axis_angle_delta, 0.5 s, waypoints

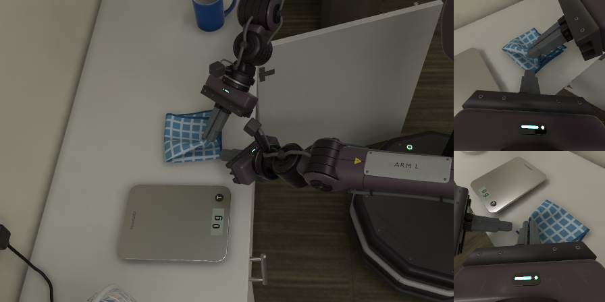R 544 -363 781, 76 12 -64, 16 -99 0, 2. L 548 -307 766, 16 -81 -56, -98 -9 -16, 0. Camera 898 213 1734, -31 -45 -84, -75 66 -8

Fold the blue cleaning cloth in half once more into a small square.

right position: 0.0 0.0 0.0; rotation: 0.25 -0.21 0.95 0.1; gripper: 0.0
left position: 0.4 -2.5 -1.7; rotation: -0.11 0.74 0.67 3.0
